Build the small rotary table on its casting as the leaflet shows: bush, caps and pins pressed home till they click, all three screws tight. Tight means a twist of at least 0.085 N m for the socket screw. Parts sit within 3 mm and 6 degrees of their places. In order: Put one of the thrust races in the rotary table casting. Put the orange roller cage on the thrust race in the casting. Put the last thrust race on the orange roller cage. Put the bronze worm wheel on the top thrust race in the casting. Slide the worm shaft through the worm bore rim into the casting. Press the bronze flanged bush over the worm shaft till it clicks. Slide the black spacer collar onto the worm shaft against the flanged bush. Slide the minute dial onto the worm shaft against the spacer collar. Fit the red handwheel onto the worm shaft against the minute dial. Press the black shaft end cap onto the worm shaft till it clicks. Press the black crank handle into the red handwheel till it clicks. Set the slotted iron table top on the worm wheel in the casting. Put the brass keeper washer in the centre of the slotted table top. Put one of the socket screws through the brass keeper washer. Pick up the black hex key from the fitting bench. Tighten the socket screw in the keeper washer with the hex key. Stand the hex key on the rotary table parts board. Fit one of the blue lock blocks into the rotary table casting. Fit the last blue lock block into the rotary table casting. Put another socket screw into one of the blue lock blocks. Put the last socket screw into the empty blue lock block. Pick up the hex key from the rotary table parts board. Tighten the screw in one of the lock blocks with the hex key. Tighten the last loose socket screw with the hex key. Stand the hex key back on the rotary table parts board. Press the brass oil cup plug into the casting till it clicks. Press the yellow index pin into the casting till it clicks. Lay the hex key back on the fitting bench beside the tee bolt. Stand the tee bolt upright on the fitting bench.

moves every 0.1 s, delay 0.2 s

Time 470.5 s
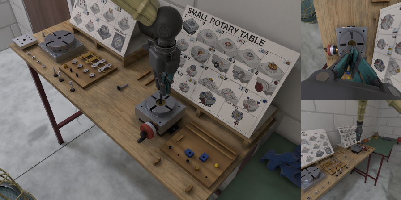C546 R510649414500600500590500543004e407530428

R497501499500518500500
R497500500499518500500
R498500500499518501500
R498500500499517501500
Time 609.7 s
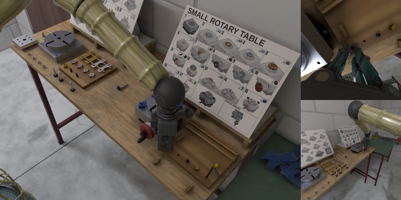C546 R512683383500600500500500400018e423571443

R499503500
R499503500
R500503500
hold
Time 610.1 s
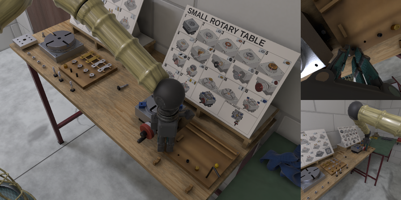C546 R512685383499600500500500400018e423572443

hold
hold
hold
hold
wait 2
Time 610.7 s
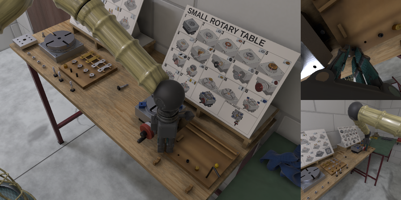C546 R512686383500600500500500400018e423573443

hold
R499500500500500500482
hold
hold
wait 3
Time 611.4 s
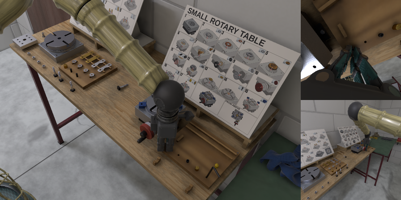C546 R512686383499600500500500400009e423573443

R500498500
hold
R499497500
R499496500
R500494500
R500493500
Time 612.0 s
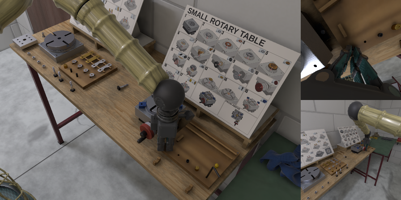C546 R512685383500600500500500400009e423572443

R499493500
R499494501
R499493501
R500493501
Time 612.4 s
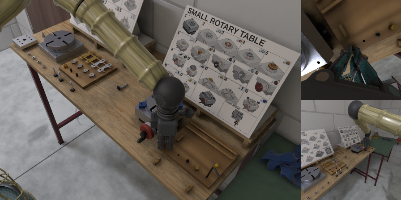C546 R512683383500600500500500400009e423571443

R500494500
R500496500
R500497500
hold
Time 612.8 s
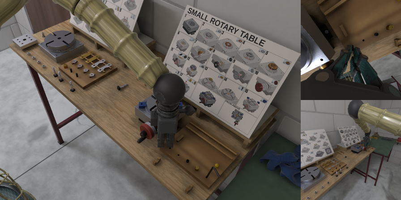C546 R512680383500600500500500400009e422570443

R499498500
hold
hold
hold
